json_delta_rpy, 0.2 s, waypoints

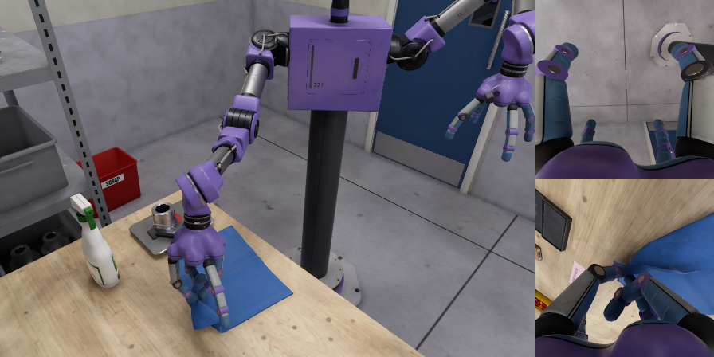R 861 -376 73, 31 -4 -95, -57 79 -22, 1, tips 0 -8 177, -25 0 113, 0 12 177, -140 0 160. L 444 406 299, 0 0 -100, 0 -100 0, 195, tips 0 110 179, 110 0 179, 0 -110 179, -110 0 179. Camera 1447 -177 816, -82 -4 -57, -5 100 0

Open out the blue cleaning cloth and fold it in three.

{"right": {"position": {"x": 4.9, "y": 2.5, "z": -11.4}, "rotation": {"roll": -0.6, "pitch": -2.4, "yaw": 0.8}, "thumb": {"thumb_x": 0.0, "thumb_y": 9.9, "thumb_z": -6.3}, "index": {"index_x": 0.0, "index_y": 0.0, "index_z": -0.2}, "middle": {"middle_x": 0.2, "middle_y": -10.8, "middle_z": -6.0}}, "left": {"position": {"x": 0.1, "y": -0.1, "z": 0.0}}}
